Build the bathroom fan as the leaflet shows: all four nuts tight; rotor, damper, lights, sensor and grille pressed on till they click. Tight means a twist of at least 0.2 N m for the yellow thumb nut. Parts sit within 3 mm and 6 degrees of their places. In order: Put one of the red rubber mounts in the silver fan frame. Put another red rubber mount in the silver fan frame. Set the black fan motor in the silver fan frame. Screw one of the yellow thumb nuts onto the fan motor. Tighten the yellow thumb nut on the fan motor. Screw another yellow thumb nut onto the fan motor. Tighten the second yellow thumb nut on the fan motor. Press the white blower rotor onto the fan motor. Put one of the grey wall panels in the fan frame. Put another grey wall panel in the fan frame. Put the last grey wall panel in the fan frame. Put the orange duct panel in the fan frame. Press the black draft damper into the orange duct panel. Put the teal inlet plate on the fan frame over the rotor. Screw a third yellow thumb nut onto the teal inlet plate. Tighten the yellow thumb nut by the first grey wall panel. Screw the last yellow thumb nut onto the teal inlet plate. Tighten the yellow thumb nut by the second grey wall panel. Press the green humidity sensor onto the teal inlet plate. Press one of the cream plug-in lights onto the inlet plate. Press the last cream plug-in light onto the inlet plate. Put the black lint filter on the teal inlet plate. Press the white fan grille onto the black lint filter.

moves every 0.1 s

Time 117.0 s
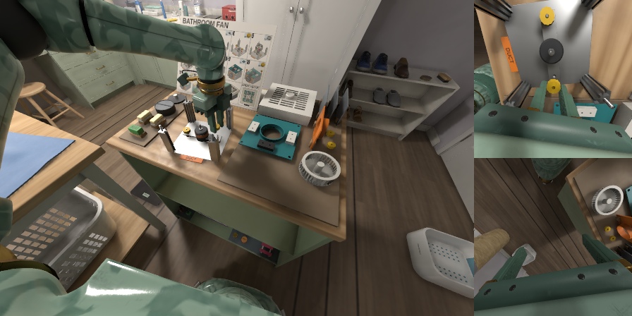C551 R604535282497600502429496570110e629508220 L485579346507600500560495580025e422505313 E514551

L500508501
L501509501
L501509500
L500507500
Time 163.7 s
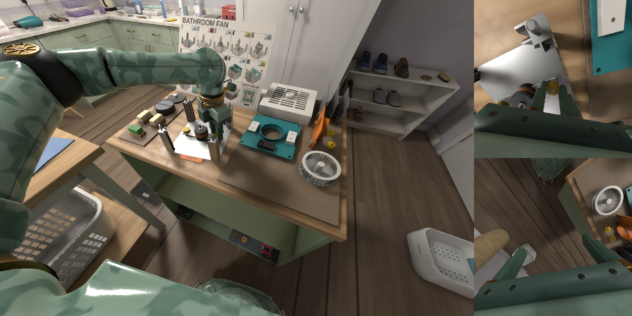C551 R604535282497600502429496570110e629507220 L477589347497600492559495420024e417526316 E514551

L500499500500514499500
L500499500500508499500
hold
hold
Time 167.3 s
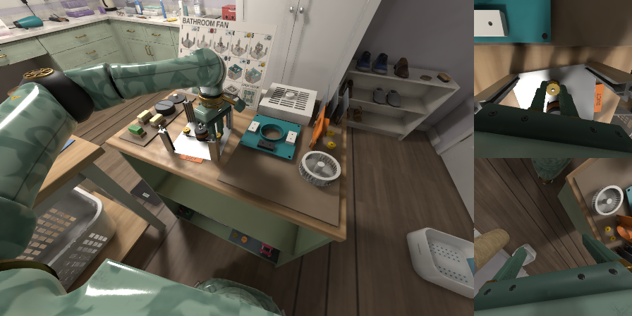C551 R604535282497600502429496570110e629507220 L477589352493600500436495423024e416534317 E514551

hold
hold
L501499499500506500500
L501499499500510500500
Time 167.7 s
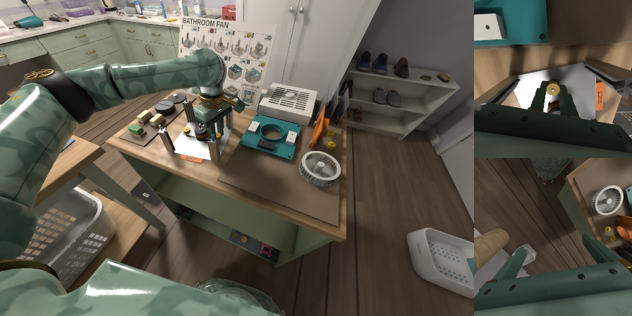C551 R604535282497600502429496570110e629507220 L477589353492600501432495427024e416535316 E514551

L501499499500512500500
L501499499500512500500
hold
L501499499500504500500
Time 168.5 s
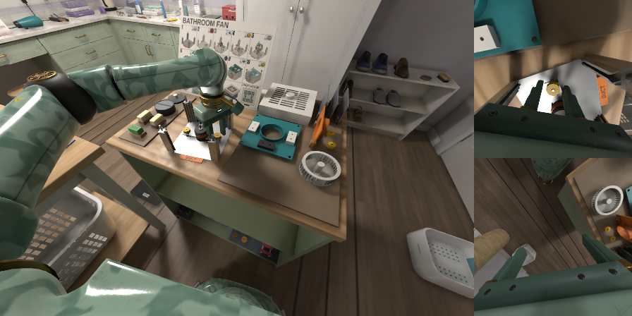C551 R604535282497600502429496570110e629507220 L478589353492600501424495436038e417535317 E514551

hold
hold
hold
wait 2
L499496500
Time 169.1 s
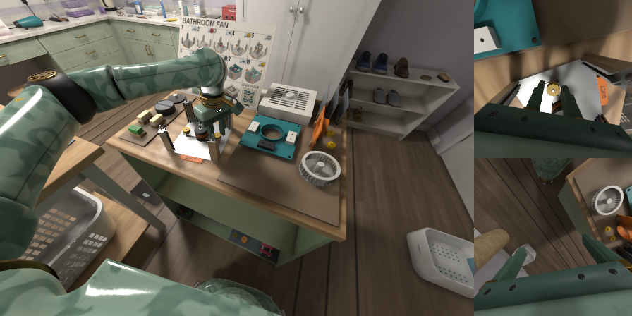C551 R604535282497600502429496570110e629507220 L478589353492600501423495436032e417535317 E514551

L499492500
L499485499
L500478499
L500470500500498500500
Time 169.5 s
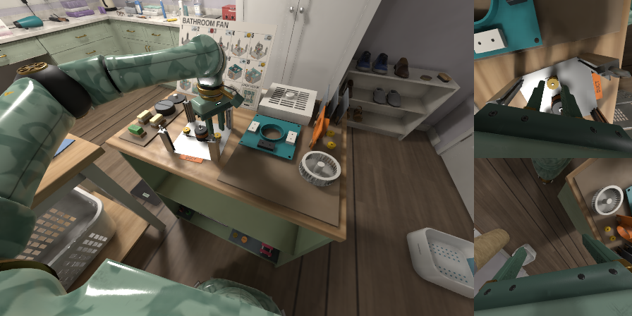C551 R604535282497600502429496570110e629507220 L478584353492600501423495436032e416532317 E514551

L500463500500496500500
L500458499500491500500
L501456498500486500500
L507461496500483500500
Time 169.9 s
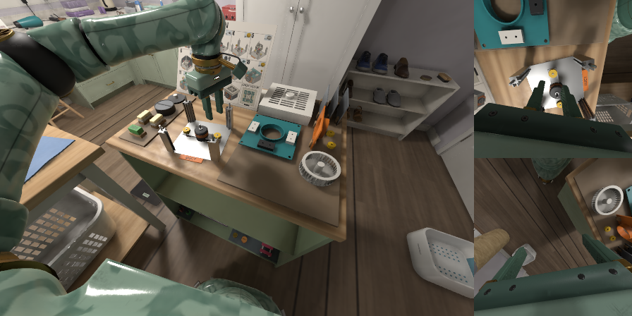C551 R604535282497600502429496570110e629507220 L478565352493600501434496425032e417521316 E514551

L513469493500482500500
L520480491500482500500
L524489490500482500500
L528497488500482500500
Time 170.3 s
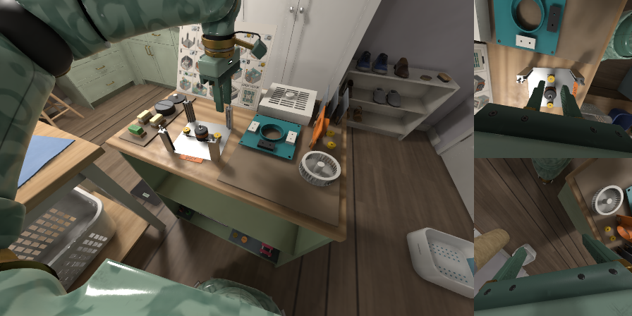C551 R604535282497600502429496570110e629507220 L486557347492600499456496410032e423512316 E514551

L530501487500481500500
L532501486500481500500
L532501486500482500500
L532500485500482500500
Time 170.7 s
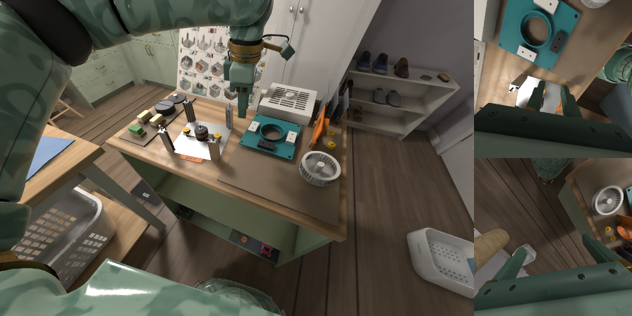C551 R604535282497600502429496570110e629507220 L497558341492600497479495402032e434508316 E514551

L531500485500482499500
L531500486500482499500
L531500486500482499504
L532500485500482500500
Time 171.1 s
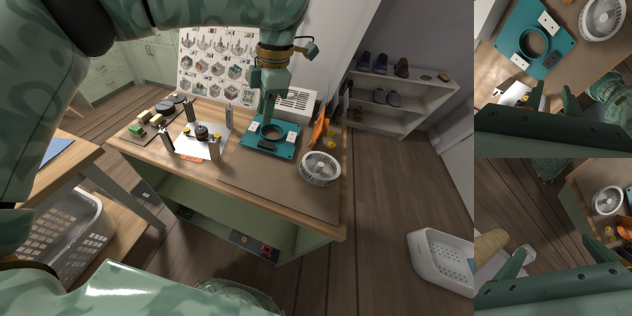C551 R604535282497600502429496570110e629507220 L512558334494600495509495401036e446504314 E514551

L531501485500481500500
L531500486500481499497
L530501486500482499500
L531501486501482500500
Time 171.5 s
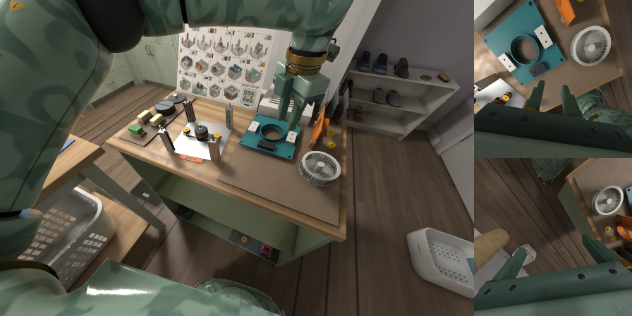C551 R604535282497600502429496570110e629507220 L524559327496600493533495406033e458502311 E514551

L532501486501482500500
L532500485500482499500e529506491
L531499485500482499500e528513493
L530500486500482500500e528515492
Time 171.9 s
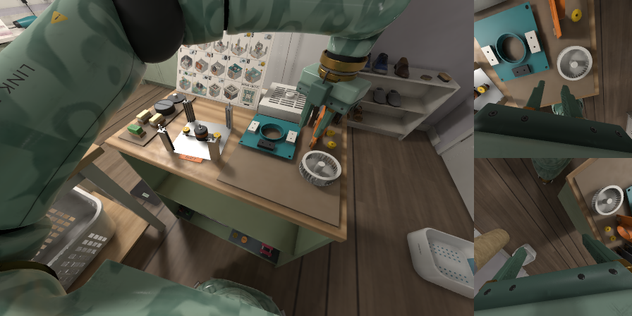C551 R604534281497600502429496570110e629507220 L540558319498600492560495420033e471503306 E514551

Re500499500 L529502487500482500500e528515490
L527506488500481499500e526515490
L523512490501482499500e522517492
L519521492501488500500e518523494
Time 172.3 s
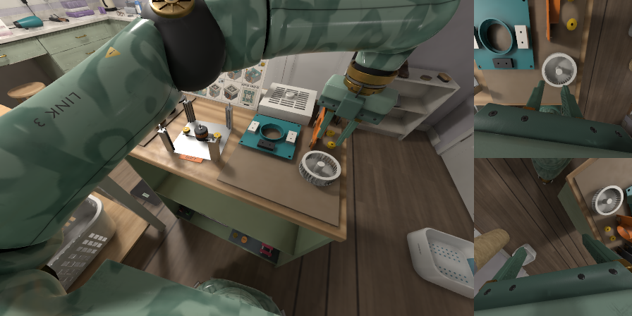C551 R604535282497600502429496570110e629507220 L552562314500600492578496438033e483510302 E514551

L515527494500495500500
L509527496
L503525498
L501518499
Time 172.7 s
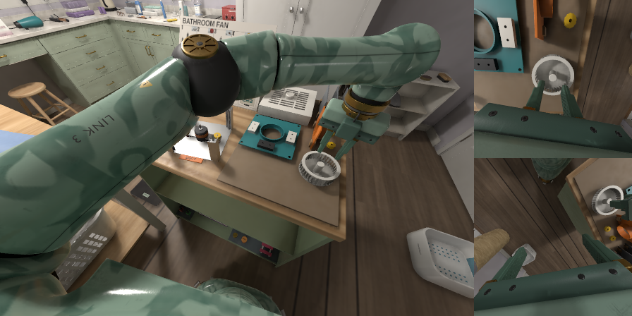C551 R604535282497600502429496570110e629508220 L555574313499600492580496440033e487519301 E514551

L500511500
hold
hold
hold
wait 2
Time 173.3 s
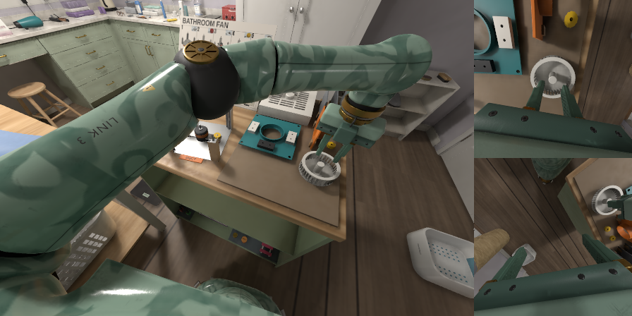C551 R604535282497600502429496570110e629508220 L555576313500600492580495440033e487521302 E514551

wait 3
L500503499
L500507499
L499512499
L499515500
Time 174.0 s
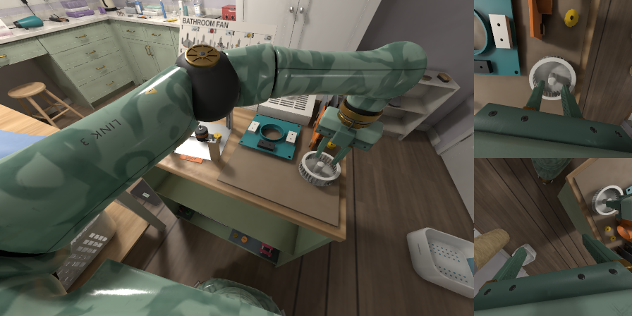C551 R604535282497600502429496570110e629508220 L555579313500600492580496440033e487522302 E514551

L499517500
L500518500
L499519499
L500518500
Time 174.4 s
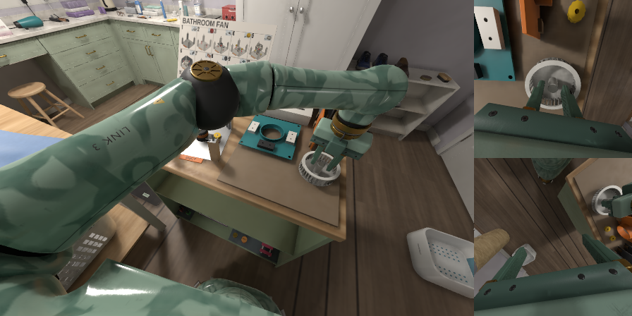C551 R604535282497600502429496570110e629508220 L555587313500600492580495440033e487527302 E514551

L500514500
L500509500
L499504499
hold
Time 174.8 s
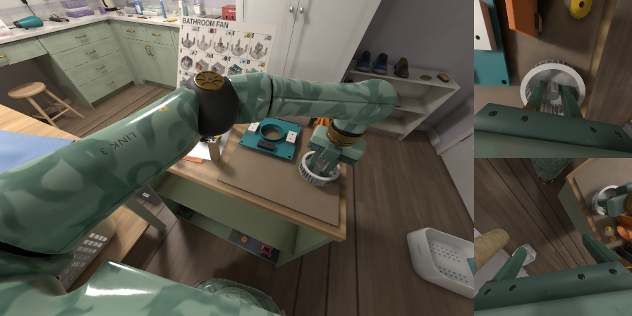C551 R604535282497600502429496570110e629508220 L555591313500600492580495440033e487530303 E514551

hold
L500500500
hold
L500499499500499500467
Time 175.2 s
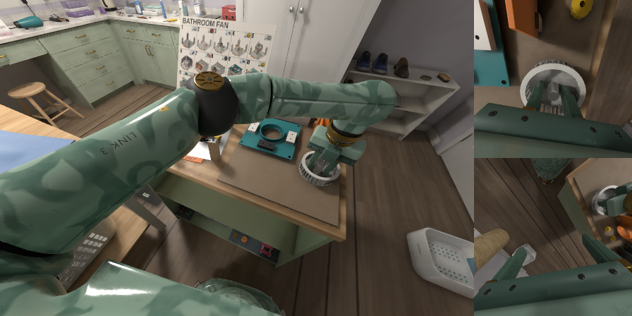C551 R604535282497600502429496570110e629508220 L555592313500600492580495440032e487530303 E514551

hold
hold
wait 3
L500496500
L500492500
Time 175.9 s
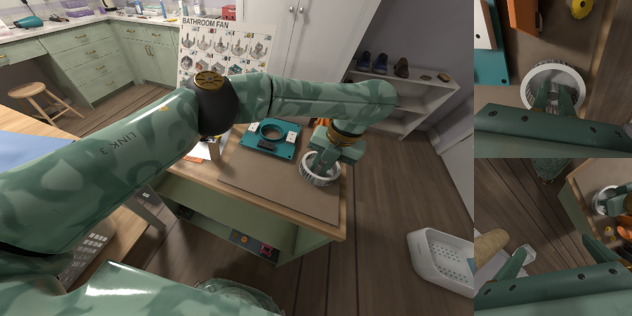C551 R604535282497600502429496570110e629508220 L555591313500600492580495440019e487529302 E514551

L499485500
L498478500
L496470501
L493465502
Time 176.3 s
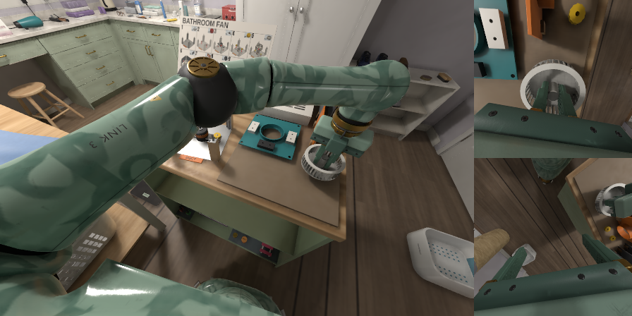C551 R604535282497600502429496570110e629508220 L555582313500600492580495440019e486524303 E514551

L486463503
L478463504
L472466506
L468470507
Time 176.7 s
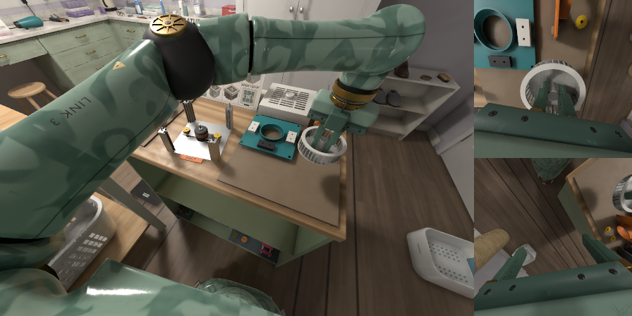C551 R604535282497600502429496570110e629508220 L548569315500600493580495440019e477515307 E514551

L465473509
L463477510
L461482513500498500500
L459487515500495500500
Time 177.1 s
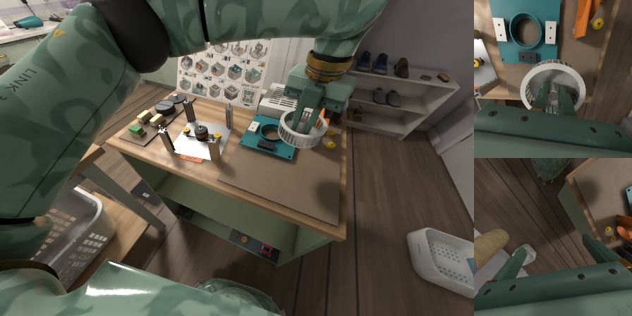C551 R604535282497600502429496570110e629508220 L531558320501600493581495441019e462508312 E514551

L458493517499493501500
L457497518499493501500
L457499516500494501500
L458500514500494501500
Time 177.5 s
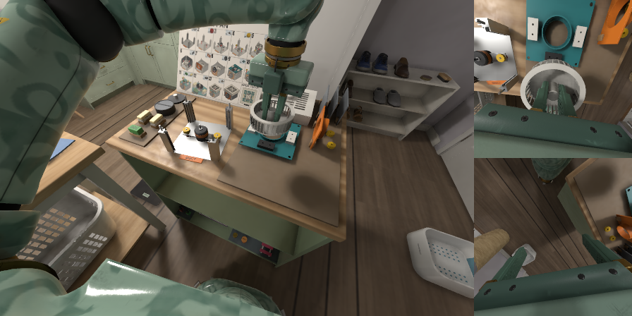C551 R604535282497600502429496570110e629508220 L514556327501600493586495449019e445506315 E514551

L458501514499493501500
L457502515499493500500
L458500516500493500500
L458499516500493501500
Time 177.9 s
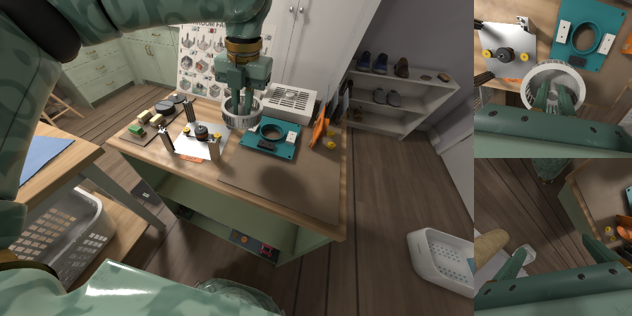C551 R604535282497600502429496570110e629508220 L497556333502600493590495458019e430507315 E514551

L458498516500493501500
L459499515500494500500
L459501516500494500500
L461504516500494501500
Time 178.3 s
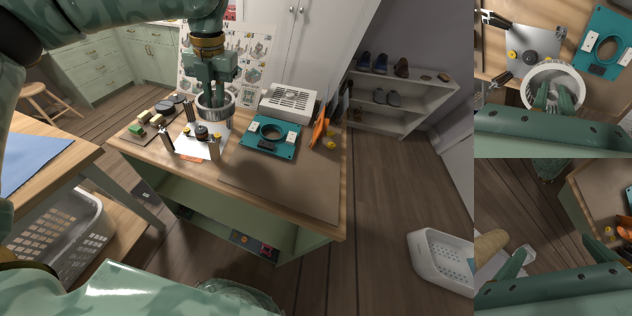C551 R604535282497600502429496570110e629508220 L480556340503600493594495466019e416508312 E514551

L466510517500495501500
L472516517500497500500
L479518516
L486515513
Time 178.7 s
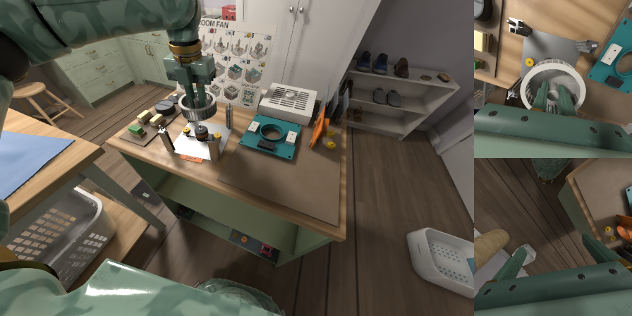C551 R604535282497600502429496570110e629508220 L469561346503600492596495471019e409513311 E514551

L491510509
L495507505
L498503502
hold
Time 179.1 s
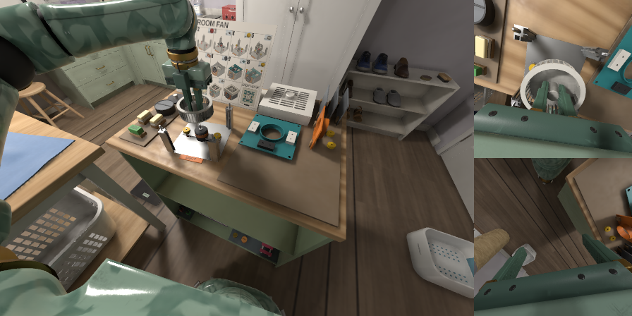C551 R604535282497600502429496570110e629508220 L465566350503600493596495471019e408516311 E514551

hold
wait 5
L500502500
L500505500
L499508500
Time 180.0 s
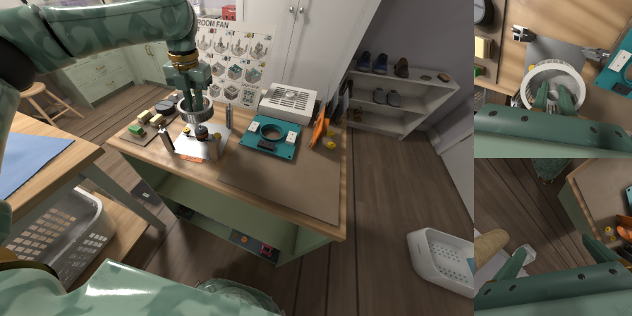C551 R604535282497600502429496570110e629508220 L465567350503600493596495471019e408516312 E514551

L499509500
L500509500
L500509499
L500510499
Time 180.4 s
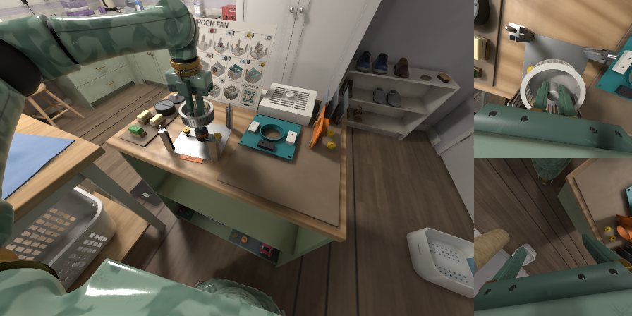C551 R604535282497600502429496570110e629508220 L465571350503600493596495471019e407519312 E514551

L500510499
L499510499
L499510500
L499509500
